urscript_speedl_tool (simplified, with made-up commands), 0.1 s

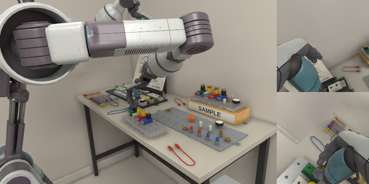R -54 426 1180, -5 100 5, -67 -7 74, 11, tips 32 42 153, 34 72 154, 8 75 154. L 50 45 1351, 1 100 0, -79 1 -62, 119, tips 22 14 152, 30 -130 154, 6 -130 154. Camera 1372, -2 29 96, 100 7 0

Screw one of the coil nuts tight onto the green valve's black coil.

right: speedl(in_tool([0.000, -0.001, 0.000, 0.00, 0.00, 0.00]), a=5)
right: rq_move(231)
right: set_thumb([-0.002, -0.014, 0.003])
right: set_index([-0.007, 0.016, 0.001])
right: set_middle([0.000, 0.010, 0.004])
left: speedl(in_tool([0.002, -0.003, 0.000, 0.00, 0.00, 0.00]), a=5)
left: rq_move(0)
left: set_thumb([0.000, 0.000, 0.000])
left: set_index([0.000, 0.000, 0.000])
left: set_middle([0.000, 0.000, 0.000])
